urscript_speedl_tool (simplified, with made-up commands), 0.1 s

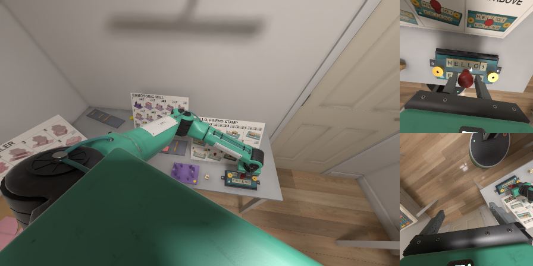R 528 332 36, 0 100 0, -88 0 48, 110. L 247 751 280, 0 100 -1, 98 0 -20, 41. Base. Head 29 52. Camera 826, 0 78 62, 100 0 0

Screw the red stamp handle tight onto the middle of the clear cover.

right: speedl(in_tool([0.000, 0.000, 0.000, 0.00, 0.00, 0.00]), a=5)
right: rq_move(0)
left: speedl(in_tool([0.000, 0.000, 0.000, -0.01, 0.03, -1.88]), a=5)
left: rq_move(159)
set_base([0.000, 0.000, 0.00])
set_head([0.00, 0.00])
